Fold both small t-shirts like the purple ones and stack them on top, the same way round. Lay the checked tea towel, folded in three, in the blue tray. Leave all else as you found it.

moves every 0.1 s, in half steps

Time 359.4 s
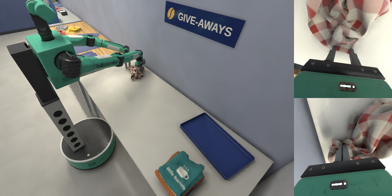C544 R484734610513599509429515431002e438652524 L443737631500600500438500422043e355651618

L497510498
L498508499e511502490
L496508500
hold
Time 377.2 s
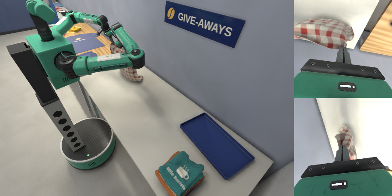C544 R456650549524595519425531442002e482613456 L417650598524595518439500579002e323602635

R453542465494500506500 L452546464497500505500
R455544466497500505500e500520496 L453546465495500504500
R452548467497500505500e502516494 L457544463495500504500
R451548466497500505500e500522500 L458546461497500505500
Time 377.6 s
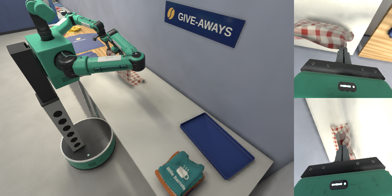C544 R446660542521596516424526441002e483617454 L407661591521597515439501579002e320607636

R453546465497500505500e501528498 L457548463497502505500
R456544465497500505500e502522497 L458548466497502505500
R457546463497500505500e500526496 L458550466497500505500e496520502
R460542465497500505500 L460542465497500505500e502522501
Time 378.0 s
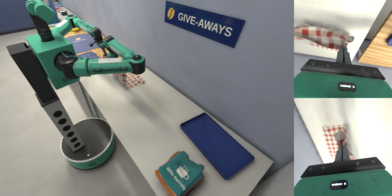C544 R437671535518597514423522440002e483623454 L398672583518598513439500579002e319611637

R459540467496500507500 L460540465497500505500
R459540467494500506500 L461540468497500505500
R459538467495500504500 L462536471495500504500
R461536468497500505500 L462536474495500504500
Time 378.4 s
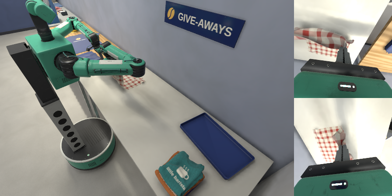C544 R428680528514598510422517440002e483628454 L390680577514598510439500579002e319617637

R463534472497500505500 L462534474497500505500
R465536473497500505500 L466530471497500505500
R467534474497500505500 L469530471497502505500
R468528475497500505500 L470530473497502505500
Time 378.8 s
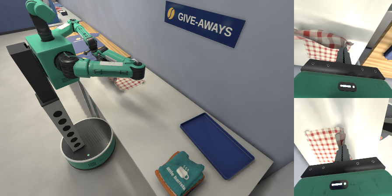C544 R421688522511599508422513439002e482634454 L383688571511599508439500579002e319622638

R474522481495500504500 L475524479497500505500
R483516486 L483514486
R491508492499500502500 L488506492
hold
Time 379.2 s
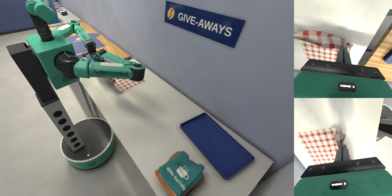C544 R417692519509599506422511439002e482637455 L379692568509599506439500579002e319624638

hold
R498498499
hold
L498500499
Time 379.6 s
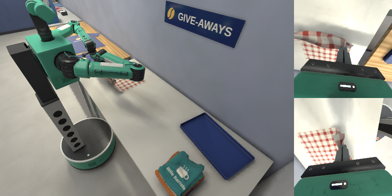C544 R417692519508599506421510439002e482637454 L379692568509599506439500579002e319624638

R498500499
R500500500
hold
hold
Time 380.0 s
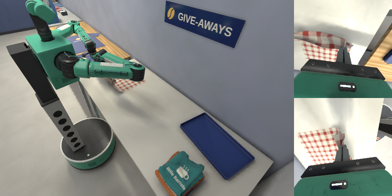C544 R417692519508599506422510439002e482637454 L379692568509599506439500579002e319624638

hold
hold
hold
hold
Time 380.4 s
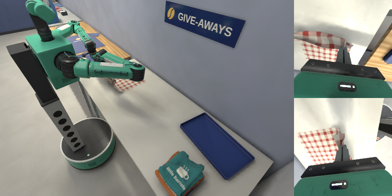C544 R417692519508599506421510439002e482637454 L379692568509599506439500579002e319624638

hold
R502504494499500502500 L495502504499500502500
R504510490498500503500 L492508509
R508516488498500503500 L490518512498500503500
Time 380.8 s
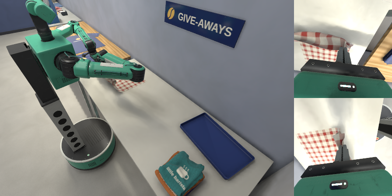C544 R418693518507600505421509439002e482638453 L378693569508600506439500579002e317625638

R510522488495500504500 L490524515497500505500
R514526490494500506500 L495524516494500506500
R516526494496500507500 L498522515494500506500
R523524498496502507500 L501522520496500507500
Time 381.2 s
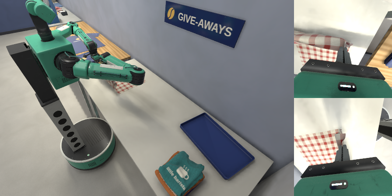C544 R421698517503600503421504439002e482640447 L377698572504600501439502579002e313628638

R527522503493502507500 L507520526496500510500e497500501
R533516512491500506500 L517516532498500511500e507496500
R540510519491500504500 L524510537498500511500e513496499
R547508523491500504500 L527508539498500511500
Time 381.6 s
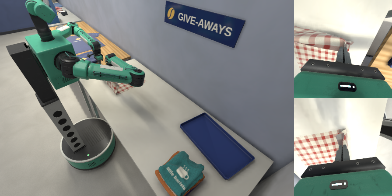C544 R427702521496600499421497439002e481641446 L382702577499600496439503579002e314628638

R547506523490500505500e502490508 L530508538498500511500
R545510522490500505500e501492513 L531514537498500511500
R545516522490500505500 L531520537497500512500
R544522521490500505500 L532526535499500513500
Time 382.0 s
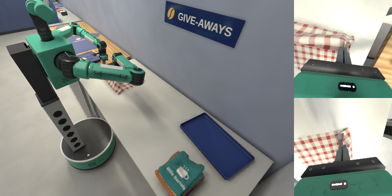C544 R435705528490599494422488439002e481640448 L390705583493599491439503579002e318629637

R542524520490500505500 L531528534500500512500
R539528518491500506500 L527530532498500511500
R535530515492500505500 L523530531498500511500
R535534513492500505500 L519532529498500511500
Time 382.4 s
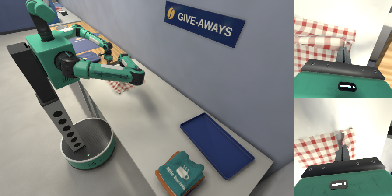C544 R443711533484598489423481440002e481643452 L398711589486598487439502579002e325633636

R533538512491500504500 L518534531499500509500
R531540510491500504500 L517538530499500509500
R531538508491500504500 L515538529499500509500
R527534506492500505500 L513534525499500509500
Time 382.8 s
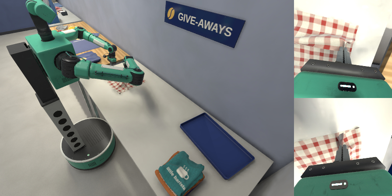C544 R448719538478597485424474441002e479647456 L403719593481597482439503579002e330638633

R524532503493500503500 L509534523499500509500e529514488
R522534502492500502500 L508534521500500507500
R521534501492498502500 L508532521502500508500
R519534500493498500500 L504532519502500508500
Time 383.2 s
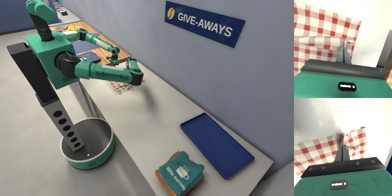C544 R452726540474595482425469442002e478651460 L407726596477595479439503579002e335642631

R517530499493500500500 L501530517500500507500
R515524495494500501500 L499524513500502507500
R512516493 L497518512
R508510491 L494510510
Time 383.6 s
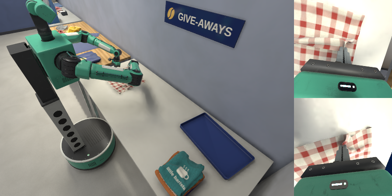C544 R453732542472594481426466442002e476653463 L409732597475594477439503579002e338645629

hold
L491500511
hold
R507500493 L492500509
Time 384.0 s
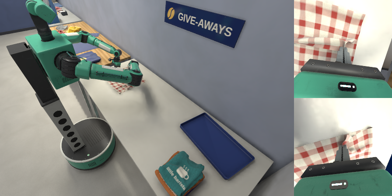C544 R453732542472594481426466442002e476654463 L409732598475594477439503579002e338646629

R506504494496500495500 L494504506506500502500
R504506493500500493500 L499508502508500498500
R503508495504498490500 L502508501510500495500
R504508498504498490500 L503506499509500494500
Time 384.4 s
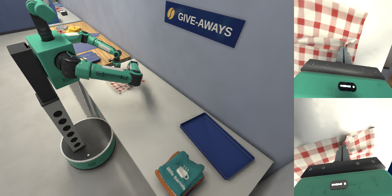C544 R454734542475595483425470441002e476654462 L410734597477595480439502579002e338646628

R501504498 L500504500
hold
hold
hold
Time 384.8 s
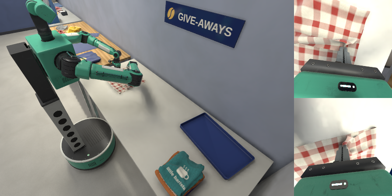C544 R454734542477596483424472441002e476654463 L410734597479596482439502579002e338646628

R503498495502500494520 L495498504504500498534
R503498495504500490500 L493500507508500495500
R503498495505500492500 L492498509509500494500
R499496497504500493500 L497496505507500493500
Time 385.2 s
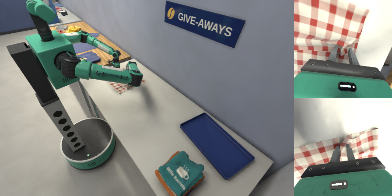C544 R454734542482597486423477440022e477653461 L409735598482597485439501579036e336646629

R501496498505500492500 L497498505505500492500
R500496500505500492500 L498500503504500493500e495492504
R500498500 L496498502505500496500
hold
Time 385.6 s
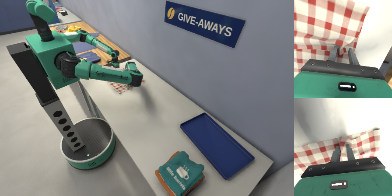C544 R455734541487598489422482440022e477653460 L409735599487598489439500579036e335644630

L498498499
hold
hold
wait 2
R506498502503500499500 L498500503501500498500
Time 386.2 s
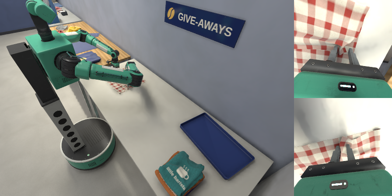C544 R455734542487598489422483440022e477653460 L409735599487599489439500579036e335644630

R513498506504500498500 L497500512502500497500
R520500510503500495500 L500498522503500495500
R524500515504500493500 L504498527504500493500
R527498517505500492500e501490510 L509496530507496493500
